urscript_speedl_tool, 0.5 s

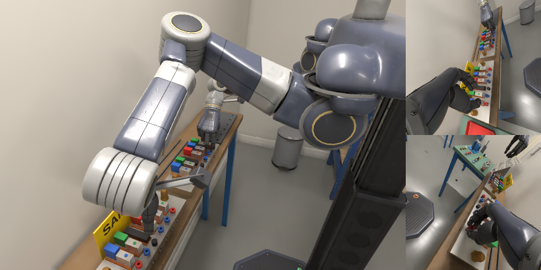R 44 530 790, 0 100 0, -29 0 -96, 7, tips 15 36 124, 24 57 126, 6 58 125, -10 43 56, -22 42 51. L -101 402 325, 0 100 0, 24 0 -97, 27, tips 15 -26 124, 24 -67 125, 6 -67 125, -10 -40 66, -21 -39 59. Base. Camera 581, 1 52 85, 100 -2 0

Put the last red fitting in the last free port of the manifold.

speedl(in_tool([0.002, -0.003, 0.011, 0.00, 0.00, 0.00]), a=5) # right
rq_move(255) # right
set_thumb([0.000, 0.000, 0.000]) # right
set_index([0.000, 0.000, 0.000]) # right
set_middle([0.000, 0.000, 0.000]) # right
set_ring([0.000, 0.000, 0.000]) # right
set_little([0.000, 0.000, 0.000]) # right
speedl(in_tool([0.000, 0.000, 0.000, 0.00, 0.00, 0.00]), a=5) # left
rq_move(183) # left
set_thumb([0.000, 0.000, 0.000]) # left
set_index([0.000, 0.000, 0.000]) # left
set_middle([0.000, 0.000, 0.000]) # left
set_ring([0.000, 0.000, 0.000]) # left
set_little([0.000, 0.000, 0.000]) # left
set_base([0.000, 0.000, 0.000])
